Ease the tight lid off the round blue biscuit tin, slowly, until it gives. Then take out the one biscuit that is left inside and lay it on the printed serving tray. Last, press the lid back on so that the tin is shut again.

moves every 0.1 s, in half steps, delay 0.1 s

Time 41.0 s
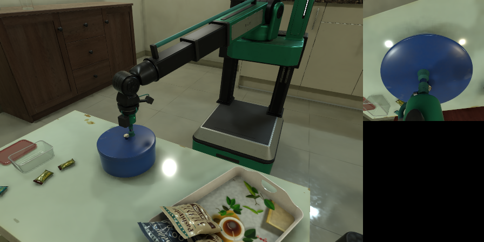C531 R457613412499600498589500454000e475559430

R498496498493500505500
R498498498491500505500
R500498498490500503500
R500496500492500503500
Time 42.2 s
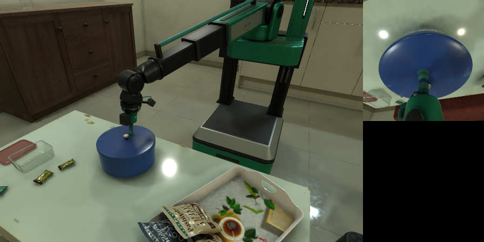C531 R457613411492599485589500454000e478560435

R500496500
R500496500498500500500
R500496500
hold
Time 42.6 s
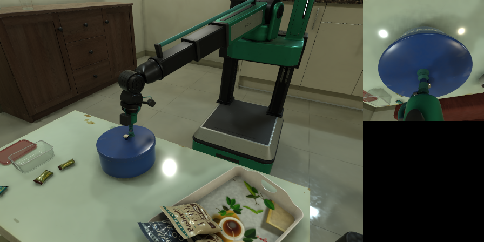C531 R457613411492598485589500454000e478560435

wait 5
R500496500500500500500
hold
R500496500500500500500
hold
R500494502500500500500
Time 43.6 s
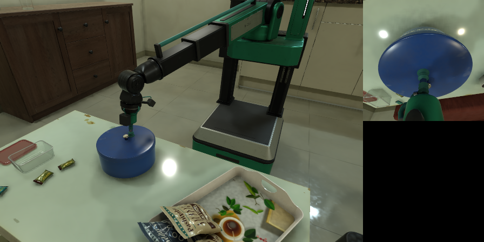C531 R457613411492599485589500454000e478560435

hold
R500494500502500500500
hold
R500496500500500500500
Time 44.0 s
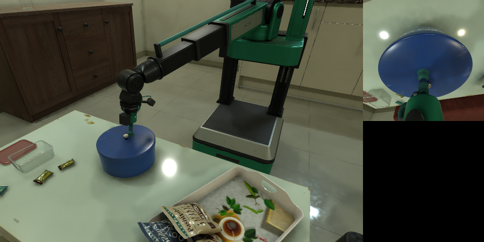C531 R457612411493599487589500454000e478559435

R500496502500500498500
R500494502502500498500
R500494500502500500500
R502496500502500500500
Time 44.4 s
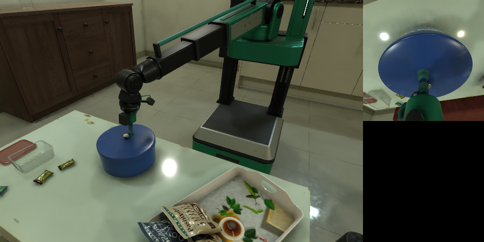C531 R457612411494599488589500454000e477559434

R500496500
R500494500502500500500
hold
R502494502502500500500
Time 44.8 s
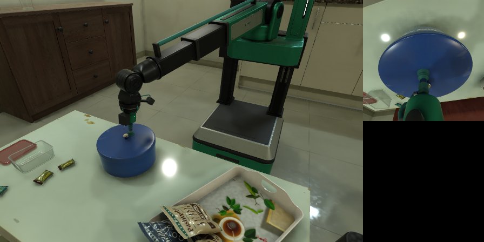C531 R457612411495599490589500454000e477559433

R500494502502500498500
hold
R500496500502500500500
R502494500502500500500
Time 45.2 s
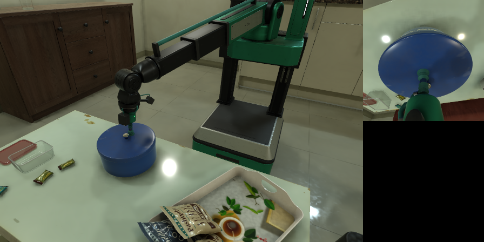C531 R457612411496600492589500454000e476558432

R500494500502500500500
R500494500502500498500
hold
R500494500502500500500
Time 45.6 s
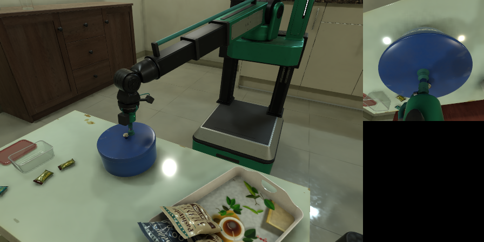C531 R457611411497600494589500454000e476558431

hold
R500496502502500500500
R500496502
hold
